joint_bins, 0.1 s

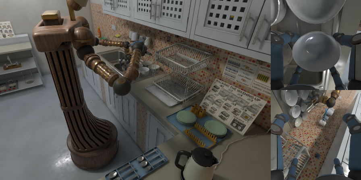R joints 73 77 -82 138 91 -35 17, 574 -63 469, 37 86 -35, 47 15 87, 195, tips 0 -110 179, 109 0 179, 0 109 179, -109 0 179. L joints 77 68 -99 114 66 -91 99, 566 403 97, 0 0 -100, -51 -86 0, 132, tips 0 78 179, 74 0 179, 0 -74 179, -77 0 179. Torso joints 405. Base. Camera 78 -1462 980, 25 80 -54, 95 -31 0

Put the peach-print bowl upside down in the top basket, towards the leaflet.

122 120 127 131 99 127 159 255 128 128 128 128 128 128 128 128 128 128 128 128 127 132 132 131 133 125 130 152 128 128 128 128 128 128 128 128 128 128 128 128 128 128 128 128
